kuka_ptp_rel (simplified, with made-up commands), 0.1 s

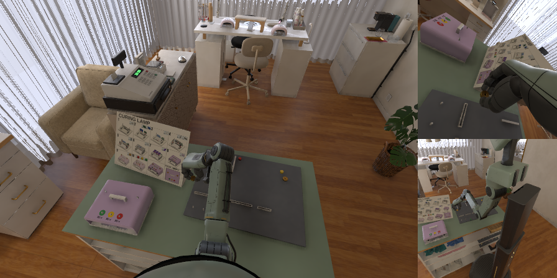R joints 16 20 87 35 -90 -63, 640 -28 126, 3 2 -100, 61 79 4, 16, tips 20 37 148, 31 72 150, 8 73 150, -13 52 67. Torso joints 769. Base. Camera 109 -13 921, 69 -11 -72, -16 -99 0

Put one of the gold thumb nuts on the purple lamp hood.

PTP_REL {A1 -1.89, A2 -1.37, A3 2.88, A4 0.19, A5 -1.71, A6 -0.03}
GRIP(1.7)
